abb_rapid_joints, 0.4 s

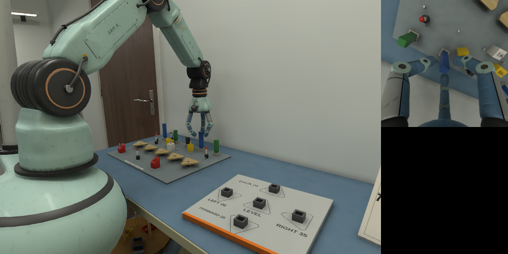R joints -11 41 90 -1 45 -79, 548 111 87, 0 0 -100, -2 100 0, 36, tips 0 -26 146, 22 13 146, -22 13 146. Torso joints 322. Base. Camera -153 -591 348, 66 72 -23, 73 -68 -4
MoveAbsJ [-11.3,41.5,89.7,-0.8,45.1,-79.2], vmax, fine, tool0;
g_MoveTo 36.1;
Set_thumb [0.0,-26.5,146.4];
Set_index [22.3,13.0,146.3];
Set_middle [-22.4,13.0,146.4];
Set_torso [321.5];
Set_base [0.0,0.0,0.0];

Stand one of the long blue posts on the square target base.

MoveAbsJ [-11.3,41.5,89.7,-0.8,44.9,-79.2], vmax, fine, tool0;
g_MoveTo 17.0;
Set_thumb [0.0,-15.0,146.4];
Set_index [13.3,8.0,146.9];
Set_middle [-13.4,8.0,146.9];
